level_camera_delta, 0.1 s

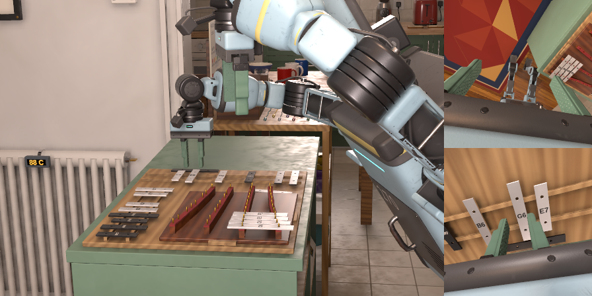R -93 539 1955, 2 100 0, -98 2 19, 30. L 16 235 1240, 0 100 0, -15 0 99, 110. Base. Camera 600, -1 25 97, 100 3 0

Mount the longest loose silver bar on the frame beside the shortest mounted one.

R495510505501497501500 L500500500 B500500500
